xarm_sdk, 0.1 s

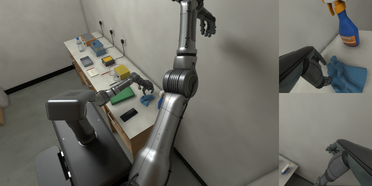R 699 122 1627, 0 0 -100, 100 0 0, 114, tips 18 -13 147, 25 124 148, 5 125 149, -15 125 145, -33 123 122. L 687 478 898, 0 0 -100, -95 31 0, 28, tips 18 -24 148, 18 -87 149, 8 -52 88, -12 -48 79, -25 -46 71. Camera 76 -340 2038, 35 57 -74, 83 -56 -3
right.set_servo_cartesian([699.1, 122.1, 1627.4, -179.9, 0.1, 90.0])
right.set_gripper_position(850)
right.move_thumb(17.7, -12.7, 147.0)
right.move_index(25.1, 124.1, 148.4)
right.move_middle(4.7, 124.6, 149.1)
right.move_ring(-14.9, 125.1, 144.7)
right.move_little(-33.4, 123.0, 122.4)
left.set_servo_cartesian([687.3, 478.4, 897.8, -179.8, 0.1, -108.0])
left.set_gripper_position(206)
left.move_thumb(17.8, -24.0, 148.3)
left.move_index(17.8, -87.3, 149.0)
left.move_middle(7.7, -51.6, 88.4)
left.move_ring(-11.8, -47.9, 78.8)
left.move_little(-25.3, -46.5, 70.7)

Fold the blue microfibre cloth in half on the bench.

right.set_servo_cartesian([699.3, 121.9, 1627.5, -179.9, 0.1, 90.0])
right.move_thumb(17.7, -12.6, 147.0)
left.set_servo_cartesian([687.9, 477.8, 893.0, -179.7, 0.1, -108.1])
left.set_gripper_position(204)
left.move_thumb(17.2, -24.2, 148.2)
left.move_index(18.1, -87.2, 149.0)
left.move_middle(7.4, -51.6, 87.9)
left.move_ring(-11.9, -48.2, 78.1)
left.move_little(-25.0, -46.3, 70.7)
